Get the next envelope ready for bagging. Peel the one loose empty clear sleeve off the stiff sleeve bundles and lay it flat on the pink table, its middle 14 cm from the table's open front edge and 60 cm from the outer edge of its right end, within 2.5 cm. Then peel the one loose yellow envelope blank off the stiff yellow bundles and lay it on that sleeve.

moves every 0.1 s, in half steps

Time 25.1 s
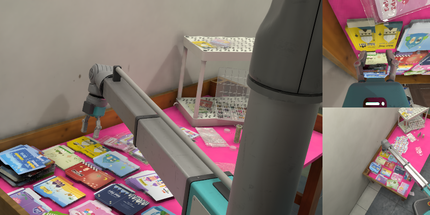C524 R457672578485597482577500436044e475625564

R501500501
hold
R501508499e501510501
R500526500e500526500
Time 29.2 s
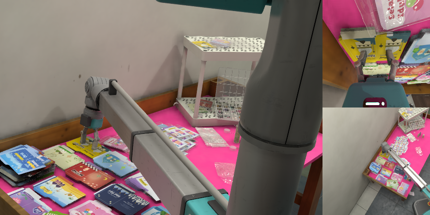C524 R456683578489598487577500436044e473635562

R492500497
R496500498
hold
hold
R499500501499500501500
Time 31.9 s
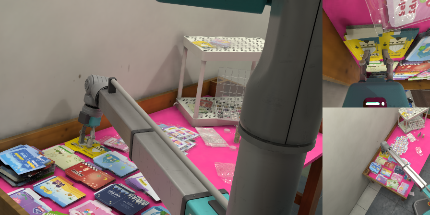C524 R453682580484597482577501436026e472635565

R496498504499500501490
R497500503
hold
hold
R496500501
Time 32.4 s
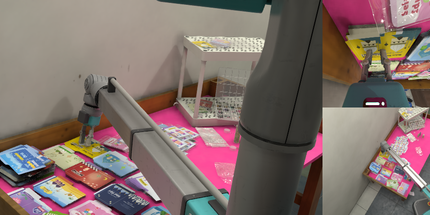C524 R453682580484597482577500436018e471635566

R494500503500500500492
R494500505
R494500505500500500493
R494500505500498500495
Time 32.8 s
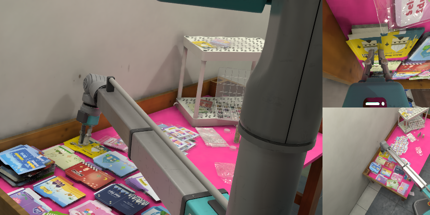C524 R452682581484597482577500436006e470635567

R496500504500500500494
hold
R499500499500500500500
hold
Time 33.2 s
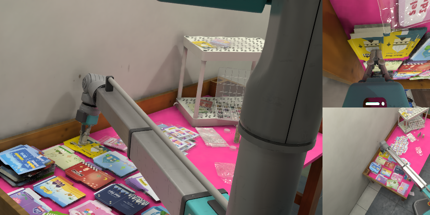C524 R451682582484597482577500436000e470635567

hold
hold
R500490500e501490501
R500474500e501474501
R500456500e501462501
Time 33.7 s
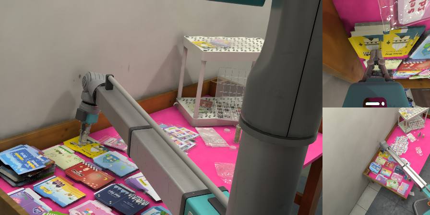C524 R451680582484597481577500436000e470632567

R500448500e503456503
R500450500e501454501
R500458500e500460500
R500476500e500476500
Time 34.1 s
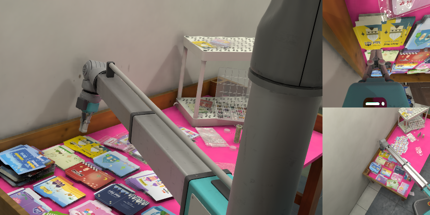C524 R451670582484597481577500436000e470623567

hold
hold
hold
hold
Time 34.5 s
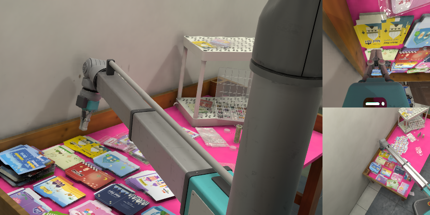C524 R451669582484597482577500436000e470622567

R513500490500496500540
R522500482499494499540
R517498486499496499540
R504500496500498500540
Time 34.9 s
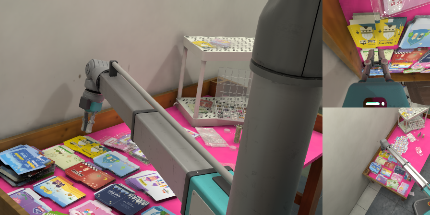C524 R454669579485597481579500438012e472622565

R500500500500500500536
hold
hold
hold
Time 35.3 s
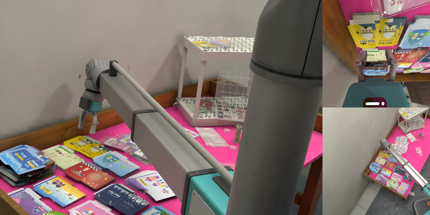C524 R454669579485597481579500438044e472622565

hold
hold
R500504500
R500518500e501518499
R500534500e501534499
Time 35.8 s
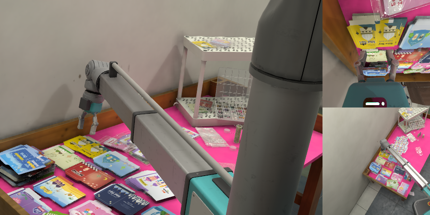C524 R454671579485597481579500438044e472623565

R500546500e500542497
R500550500e500544497
R500546500e501544499
R500532500e503534500
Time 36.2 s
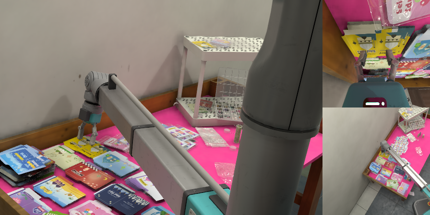C524 R454679579485597481579500438044e472633565

R500514500e501514499
hold
hold
hold
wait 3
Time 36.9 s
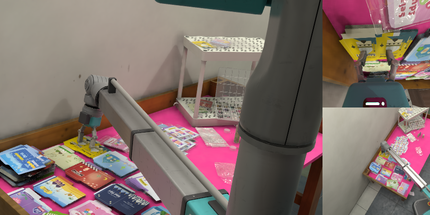C524 R454682579485597481579500438044e472635565

R501500499501500499500
hold
R500500500501500499500
hold
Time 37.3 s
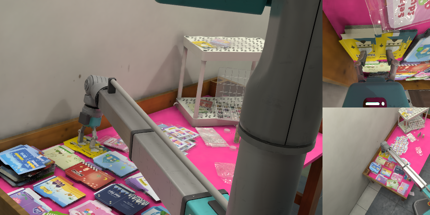C524 R454683579486597481579499438044e472635565

R500500500501500499500
hold
R499500499501500499500
hold
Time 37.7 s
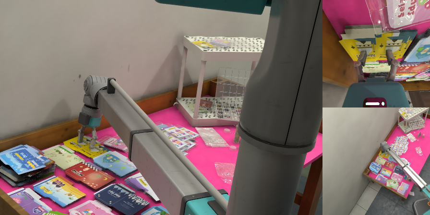C524 R454683579487598482579499438044e471635565

R500500500503500500500
hold
R500500500501500499500
hold
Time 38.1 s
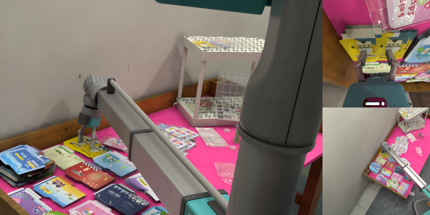C524 R454683579487598484579500438044e471635564

R500500500500500500500
R500500500500500500500
hold
R500500500
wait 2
R500500500503500497500
R500502500504500496500
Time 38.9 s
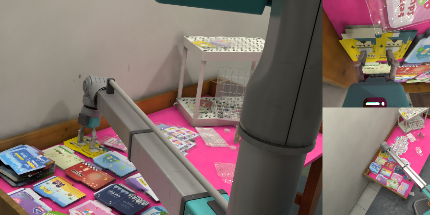C524 R454683579488598485579500438044e471635564

hold
hold
R499500501
R499500501499500501495
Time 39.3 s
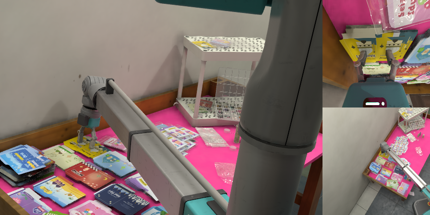C524 R454683579489598486579500438044e470635563

R497500503496500501500
R497498503496500501492
R497500503496500501500
hold
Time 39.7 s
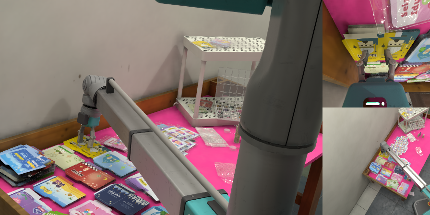C524 R453683580487598484579500438036e470635564

hold
hold
R500500500497500500500
R499500501497500500494
R497500503497500500500
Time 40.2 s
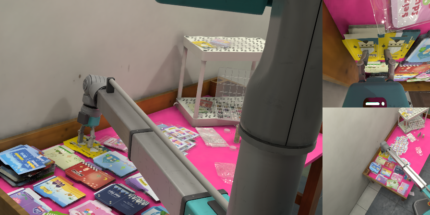C524 R453682580486598483579500438033e471635565

R497500503496500501490
R499500501496500501496
hold
hold
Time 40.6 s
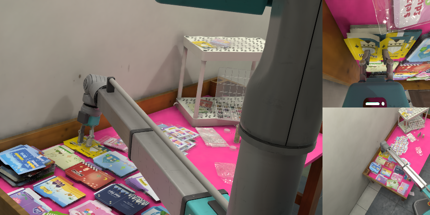C524 R453682581485597482579500438028e471635566

hold
hold
hold
hold
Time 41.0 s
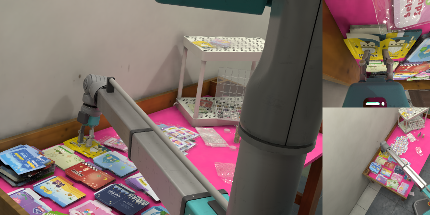C524 R453682581485597482579500438028e471635566

hold
hold
hold
R499502501
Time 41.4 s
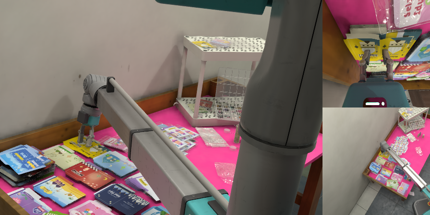C524 R453682581485597481579500438028e471635566

R497502503501500499494
R496500504500500500500
R494500503497500500490
R497500503
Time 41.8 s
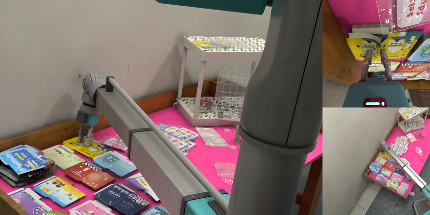C524 R452682581486597481579500438018e470635567

hold
R499502501
hold
hold
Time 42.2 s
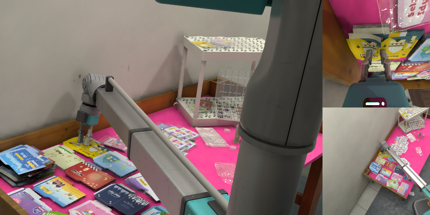C524 R452682581486597481579500438018e470635568

hold
hold
hold
hold
hold
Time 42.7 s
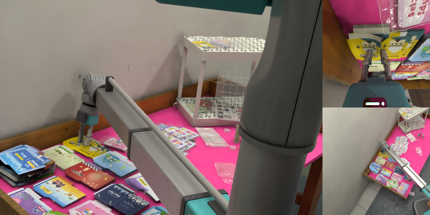C524 R452682581485597481579500438018e470635568

R499502501500500500500
R496502504500500500491
R491502505
R491500505500500500492
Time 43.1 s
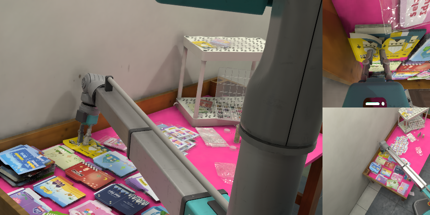C524 R451682582485597481579500438012e469635568

R493502504500500500494
R496502504
hold
hold
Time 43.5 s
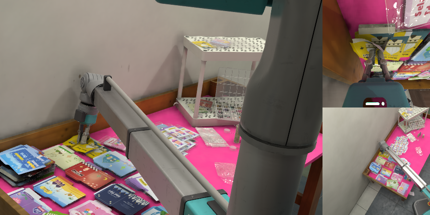C524 R450682583486597481579500438004e468635569

hold
hold
hold
hold
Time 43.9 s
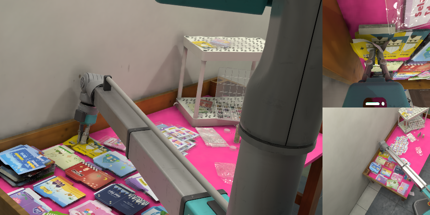C524 R450682583485597481579500438004e468635569

R500496500
R500482500e500482500
R499464499e500466500
R499450499e500456500
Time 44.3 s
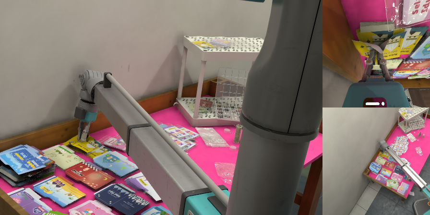C524 R450679583485597481579500438003e468631569

R500448500500500500495e501454501
R500454500e500456500
R500468500e500468500
R500486500
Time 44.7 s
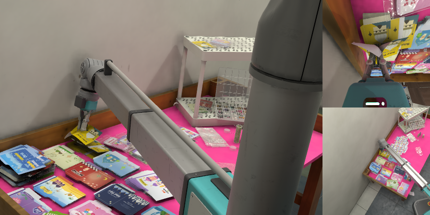C524 R450669583485597481579500438002e468622569

hold
hold
R497500497501500499500
R493502493503500497500
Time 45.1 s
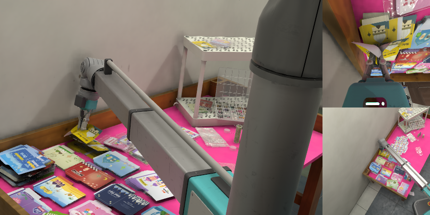C524 R450669583486597481579500438002e467622569

R490502490504500496500
R489502488506500497500
R488500487507500496500
R488500487506500495500
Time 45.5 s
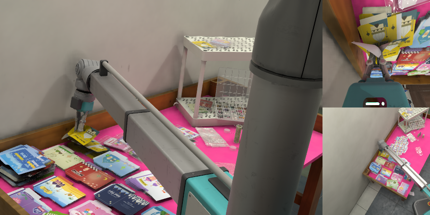C524 R448670581488598484579500438002e464622564

R486502488504500496500
R488502490504500496500
R490500490504500496500
R493500493504500499500
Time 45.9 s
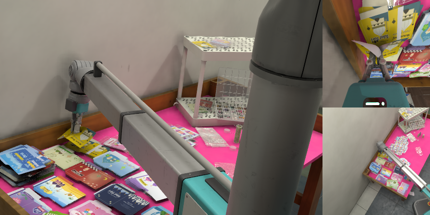C524 R445670578492599488579499438002e461622561

hold
hold
hold
R521498496493504504500
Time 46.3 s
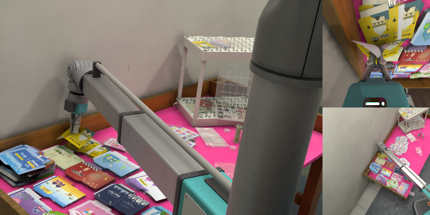C524 R445670577491599489579500438002e460622560

R545494493487506510500
R568492491484510515500
R584490487483512516500
R594492486487516512500
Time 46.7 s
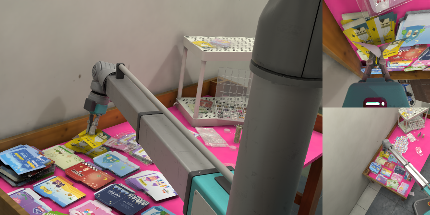C524 R458669576481596480574500433002e477622562

R595494484493518507500
R597496483497520503500
R597498483499520501500
R597500483499520499500
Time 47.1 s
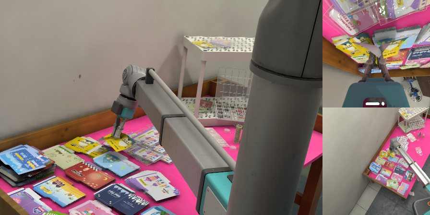C524 R481668572474595480562500422002e499622558

R595500484499520499500
R597500483500520500500
R597500483500520500500
R597500483500520500500
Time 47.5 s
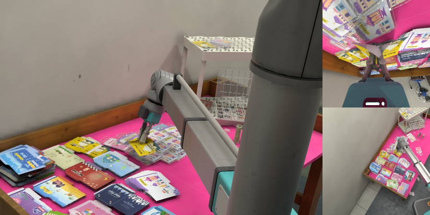C524 R502668568472595484550500413001e520622552

R595500484500520500500
R597500483500520500500
R595500484501520499500
R597500483501522499500
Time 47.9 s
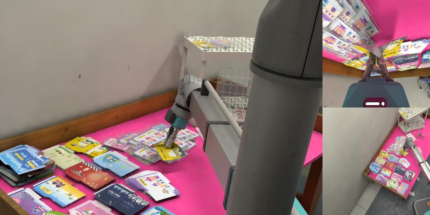C524 R524668565470595489536500407001e539622546

R595500481499522499500
R597500483499520499500
R595500484500520500500
R597500483500520500500
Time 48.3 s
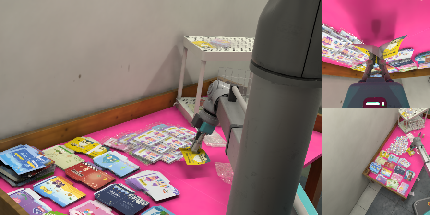C524 R544668561468594493521500402001e559622540

R597500483500520500500
R595500484501520499500
R592500484501520499500
R577500485499516499500
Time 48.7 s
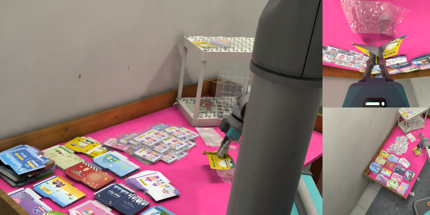C524 R565668558467595498506500400001e577622533

R558500489499512499500
R531500495500508500500
R510500499
hold
hold
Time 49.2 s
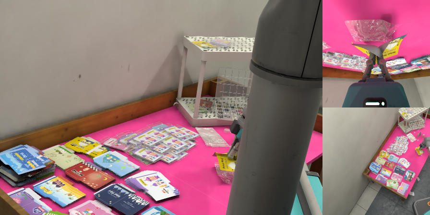C524 R571668557467595499502500400001e584622531

R500504500
R500518500e500518500
R500534500e499534499
R500548500e497542500
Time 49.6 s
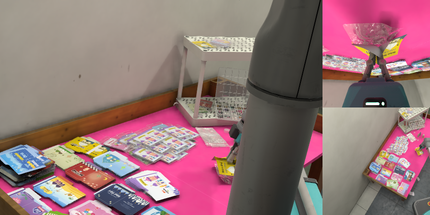C524 R571673557467595499502500400001e584626531

R500552500e496544498
R500550500500500500500e497544500
R500542500e500542500
R500524500e501524499
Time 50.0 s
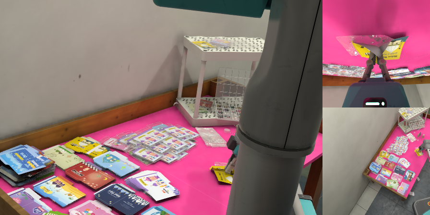C524 R571683557468595499502500400001e584636531

hold
hold
hold
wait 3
R500502500
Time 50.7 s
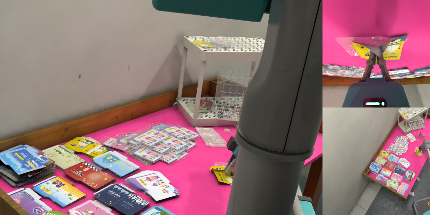C524 R571683557468595499502500400001e584636531

R500504500
R500506500
R500506500
R500506500
